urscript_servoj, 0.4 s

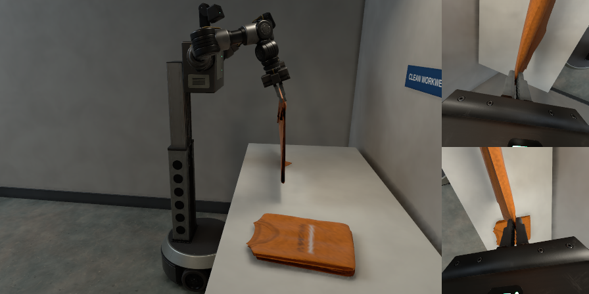R joints 132 76 -118 112 -81 2 35, 478 -517 474, 36 0 -93, 93 0 36, 6. L joints 124 15 -111 124 -68 1 107, 490 111 475, 36 0 -93, -93 0 -36, 6. Torso joints 945. Base. Camera 418 -1893 684, -14 94 -30, 99 15 -1
servoj([2.2996, 1.3188, -2.0581, 1.9491, -1.4131, 0.0372, 0.6108]) # right
rq_move(242) # right
servoj([2.1716, 0.2562, -1.9425, 2.1612, -1.1878, 0.0200, 1.8633]) # left
rq_move(242) # left
set_torso([0.945])
set_base([0.000, 0.000, 0.0000])

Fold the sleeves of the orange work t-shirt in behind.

servoj([2.4374, 1.3052, -2.1155, 1.9531, -1.4574, 0.0915, 0.6185]) # right
rq_move(238) # right
servoj([2.2409, 0.2639, -1.9056, 2.1657, -1.2079, 0.0985, 1.8657]) # left
rq_move(239) # left
